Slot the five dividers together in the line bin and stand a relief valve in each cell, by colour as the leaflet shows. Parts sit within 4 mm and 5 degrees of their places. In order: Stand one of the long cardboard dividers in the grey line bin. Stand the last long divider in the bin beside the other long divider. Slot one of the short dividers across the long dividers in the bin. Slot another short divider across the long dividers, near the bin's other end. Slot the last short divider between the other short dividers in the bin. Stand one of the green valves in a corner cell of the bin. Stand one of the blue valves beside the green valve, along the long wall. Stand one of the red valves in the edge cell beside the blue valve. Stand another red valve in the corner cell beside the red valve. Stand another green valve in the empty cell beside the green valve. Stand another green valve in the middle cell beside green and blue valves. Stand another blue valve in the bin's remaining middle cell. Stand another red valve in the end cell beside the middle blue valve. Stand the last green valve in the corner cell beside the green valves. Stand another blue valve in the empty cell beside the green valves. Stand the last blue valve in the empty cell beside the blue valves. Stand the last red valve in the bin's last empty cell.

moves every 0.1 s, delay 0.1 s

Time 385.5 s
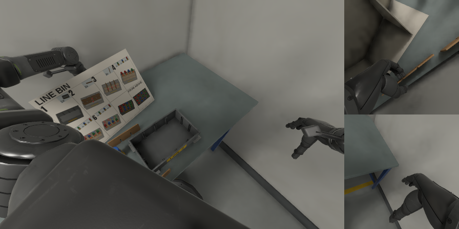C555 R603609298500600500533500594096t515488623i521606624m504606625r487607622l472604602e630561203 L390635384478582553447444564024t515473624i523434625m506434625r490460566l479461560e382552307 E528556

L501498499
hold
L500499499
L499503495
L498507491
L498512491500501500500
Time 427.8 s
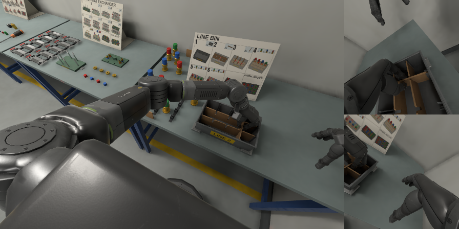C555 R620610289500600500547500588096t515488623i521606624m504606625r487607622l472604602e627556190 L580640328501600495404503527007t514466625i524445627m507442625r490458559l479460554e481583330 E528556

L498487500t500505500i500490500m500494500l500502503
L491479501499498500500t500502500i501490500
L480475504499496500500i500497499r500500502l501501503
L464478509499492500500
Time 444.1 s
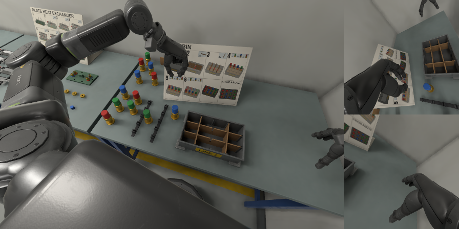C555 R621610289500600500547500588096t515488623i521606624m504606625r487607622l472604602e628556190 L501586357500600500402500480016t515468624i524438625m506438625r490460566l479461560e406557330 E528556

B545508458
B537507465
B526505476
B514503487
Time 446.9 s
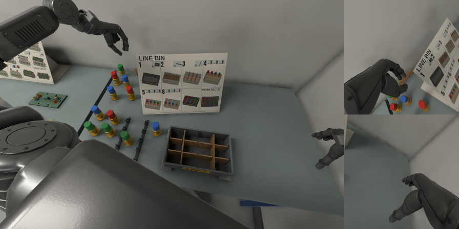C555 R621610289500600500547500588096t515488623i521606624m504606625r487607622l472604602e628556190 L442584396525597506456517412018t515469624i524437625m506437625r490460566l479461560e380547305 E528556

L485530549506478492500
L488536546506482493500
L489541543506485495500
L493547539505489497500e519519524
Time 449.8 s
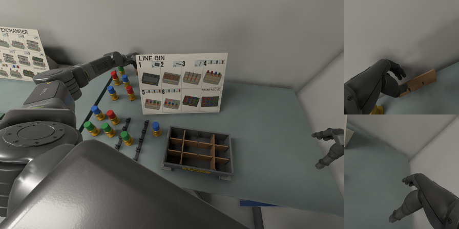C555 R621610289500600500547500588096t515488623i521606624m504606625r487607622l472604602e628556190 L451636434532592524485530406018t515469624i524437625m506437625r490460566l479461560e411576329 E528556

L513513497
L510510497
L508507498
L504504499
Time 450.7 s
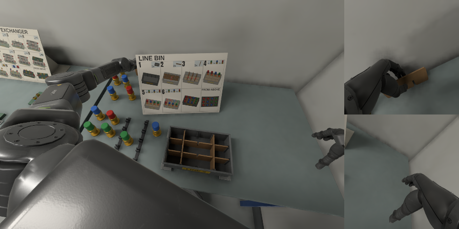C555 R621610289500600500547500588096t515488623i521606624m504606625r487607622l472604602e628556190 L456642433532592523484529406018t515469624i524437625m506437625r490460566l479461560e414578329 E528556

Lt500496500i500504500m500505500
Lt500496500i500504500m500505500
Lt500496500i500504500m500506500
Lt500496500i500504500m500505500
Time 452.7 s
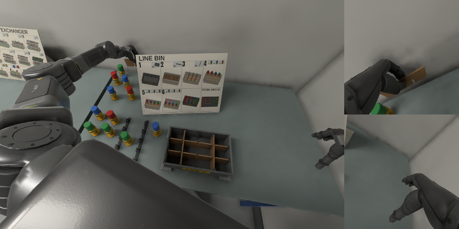C555 R621610289500600500547500588096t515488623i521606624m504606625r487607622l472604602e628556190 L444619435532592521484527405001t515462624i523446625m507447625r490458559l478459554e405567328 E528556

L499440489498503500500
L492445481497506501500
L482459469495510501500
L473472460494514501500
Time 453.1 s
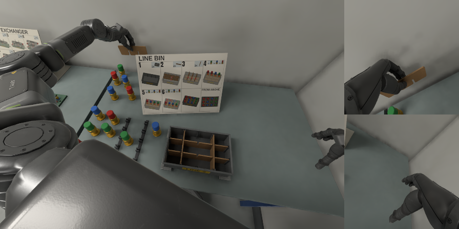C555 R621610289500600500547500588096t515488623i521606624m504606625r487607622l472604602e628556190 L441598428532594515478523405001t515462624i523445625m507447625r490458559l478459554e396558323 E528556

L469486452493517502500
L471494447493519502500
L482498444494520502500
L495498443494520502500
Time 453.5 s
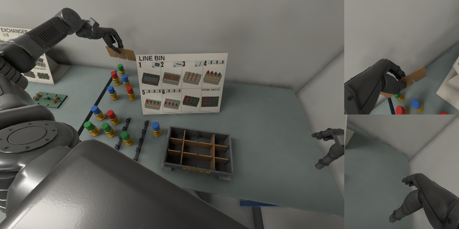C555 R621610289500600500547500588096t515488623i521606624m504606625r487607622l472604602e628556190 L430595408531595500456514412001t515462624i523446625m507447625r490458559l478459554e386552312 E528556

L509498442495521503500
L519497443495520503500
L527497446495519503500
L532497448496519503500
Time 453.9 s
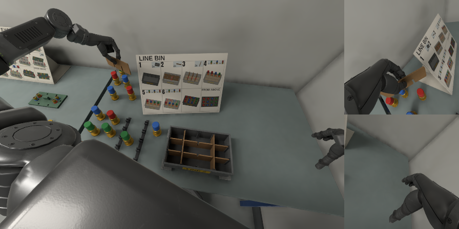C555 R621610289500600500547500588096t515488623i521606624m504606625r487607622l472604602e628556190 L435594386525596487434507425001t515462624i523446625m507447625r490458559l478459554e380546303 E528556

L537498450497518502500
L539499451497517502500
L541500453498516501500e497501497
L543500454498515501500
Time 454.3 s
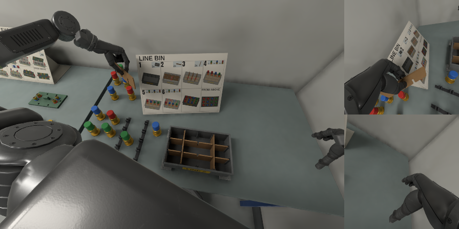C555 R621610289500600500547500588096t515488623i521606624m504606625r487607622l472604602e628556190 L449594366517596479418502443001t515462624i523446625m507447625r490458559l478459554e378544300 E528556

L544501456499514500500
L545501458499514500500
L546502460499514500500
L547503461499513500500
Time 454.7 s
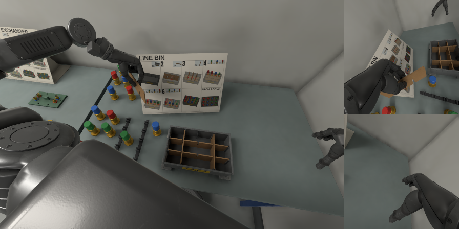C555 R621610289500600500547500588096t515488623i521606624m504606625r487607622l472604602e628556191 L466594349512596475409501459001t515462624i523446625m507447625r490458559l478459554e379546303 E528556

L548504462500513500500
L548504462500512499500
L548505463500512499500e522517529
L549506463500512499500
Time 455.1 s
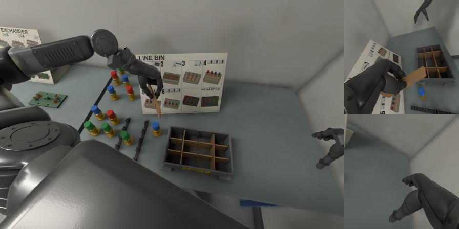C555 R621610289500600500547500588096t515488623i521606624m504606625r487607622l472604602e628556190 L485596334508596473403501475001t515462624i523446625m507447625r490458559l478459554e386553313 E528556

L549507464500512499500
L548509464500512499500
L548511464500512499500
L547514465500512499500
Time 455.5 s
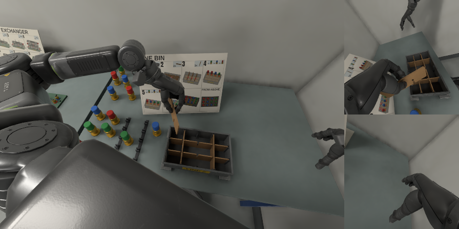C555 R621610289500600500547500588096t515488623i521606624m504606625r487607622l472604602e628556190 L504600320504596472400502492001t515462624i523446625m507447625r490458559l478459554e400562326 E528556

L545519466500512499500e549524526
L542524467500512499500e548523521
L536527471500511499500
L528529476500510499500
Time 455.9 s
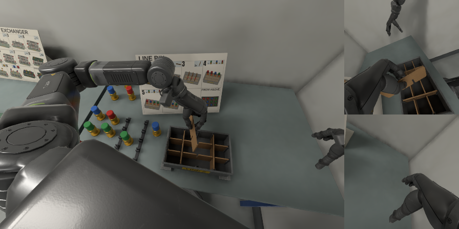C555 R621610289500600500547500588096t515488623i521606624m504606625r487607622l472604602e628556190 L520609307500596472400503508001t515462624i523446625m507447625r490458559l478459554e419572335 E528556

L517525485500507499500
L508520491500504499500
L503513495500502499500
L502509497
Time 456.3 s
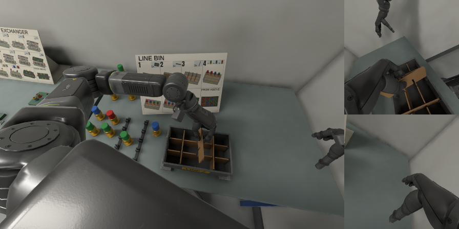C555 R621610289500600500547500588096t515488623i521606624m504606625r487607622l472604602e628556190 L525618302499596471401503515001t515462624i523446625m507447625r490458559l478459554e426578335 E528556

L501504499501501499500
hold
hold
hold
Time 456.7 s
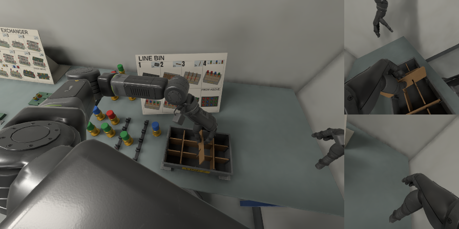C555 R621610289500600500547500588096t515488623i521606624m504606625r487607622l472604602e628556190 L526619302499596472401504516001t515462624i523446625m507447625r490458559l478459554e426578335 E528556

hold
hold
L498500500
hold
L498500500
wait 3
L498503499500502498500
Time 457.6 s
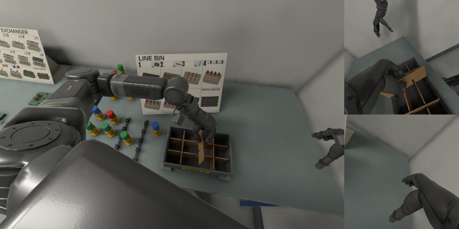C555 R621610289500600500547500588096t515488623i521606624m504606625r487607622l472604602e628556190 L526619302499596472401504516001t515462624i523446625m507447625r490458559l478459554e426578335 E528556

L497507498501505496500
L496509498501506496500
L497507498501505496500
L498504499
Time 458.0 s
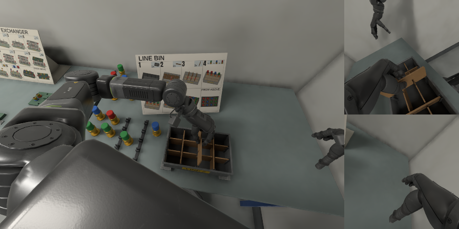C555 R621610289500600500547500588096t515488623i521606624m504606625r487607622l472604602e628556190 L525622302502596473403509523001t515462624i523446625m507447625r490458559l478459554e424580334 E528556

hold
hold
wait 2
L500503499
L500506499500501499500
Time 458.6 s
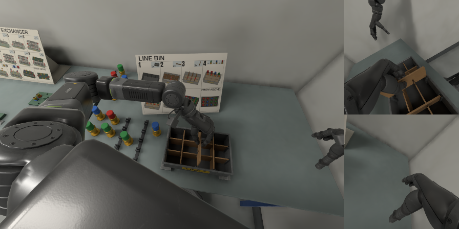C555 R621610289500600500547500588096t515488623i521606624m504606625r487607622l472604602e628556190 L525623301503596473403509523001t515462624i523446625m507447625r490458559l478459554e424581333 E528556

L500509499
L499509500
L499510500
L499508500
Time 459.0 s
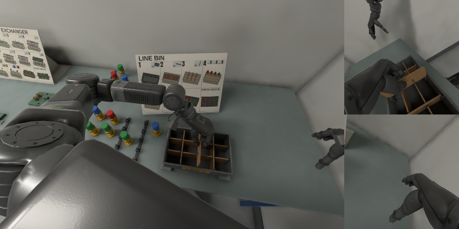C555 R621610289500600500547500588096t515488623i521606624m504606625r487607622l472604602e628556190 L525627301503596473404510524001t515462624i523446625m507447625r490458559l478459554e424582332 E528556

L499505500
hold
hold
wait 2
L499509500
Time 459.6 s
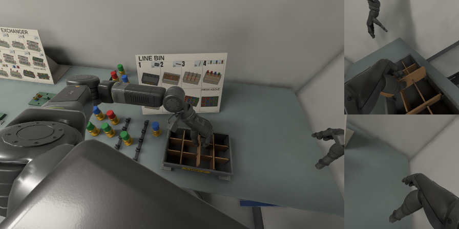C555 R621610289500600500547500588096t515488623i521606624m504606625r487607622l472604602e628556190 L525629301503596473404510524001t515462624i523446625m507447625r490458559l478459554e424583332 E528556

L499519501
L499526500
L499526500
L499521500
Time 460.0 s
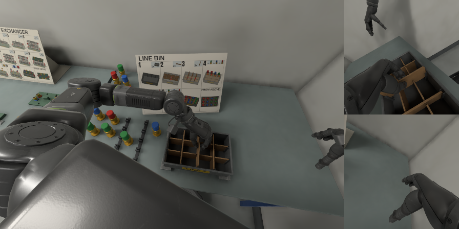C555 R621610289500600500547500588096t515488623i521606624m504606625r487607622l472604602e628556190 L525636301503596473404510524001t515462624i523446625m507447625r490458559l478459554e424587330 E528556

L499514500
L499507500
hold
hold
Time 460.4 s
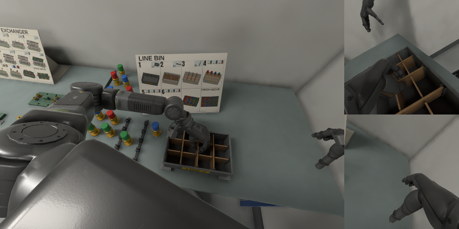C555 R621610289500600500547500588096t515488623i521606624m504606625r487607622l472604602e628556190 L525641302503596473404510524001t515462624i523446625m507447625r490458559l478459554e424588329 E528556

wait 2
Lt500497499i500501500m500501500
L499501500t499500500i500500501m500501500
Lt500501500i500499500m500499500
L499500500t500502500i500498500m500498500
Lt500502500i500497500m500497500
L499497500t500503500i500497500m500497500
